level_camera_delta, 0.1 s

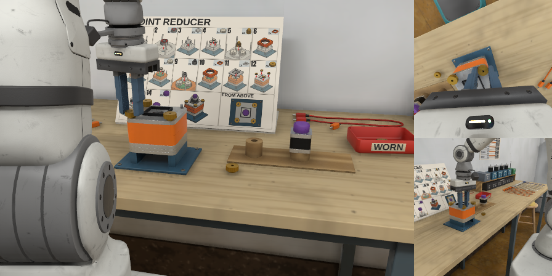R -148 212 733, -1 100 0, -89 -1 46, 23. Base. Camera 334, 0 35 94, 100 1 0

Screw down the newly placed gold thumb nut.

R500500500500500500514
